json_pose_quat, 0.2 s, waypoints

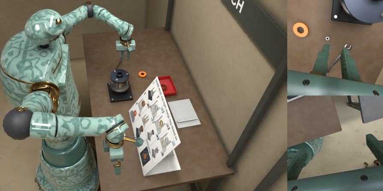R 330 -465 319, 1 0 -100, 0 -100 0, 110. L 423 290 178, -1 -1 -100, -100 1 1, 22. Base. Camera 322 -1011 1290, 12 66 -74, 99 -12 5
{"right": {"position": [0.330, -0.465, 0.319], "rotation": [0.001, 1.000, 0.001, 0.003], "gripper": 0.110}, "left": {"position": [0.423, 0.290, 0.178], "rotation": [0.004, 0.702, -0.712, 0.000], "gripper": 0.022}, "base": [0.000, 0.000, 0.000]}

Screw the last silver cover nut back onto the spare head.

{"left": {"position": [0.430, 0.304, 0.152], "rotation": [0.004, 0.854, -0.521, 0.000]}}
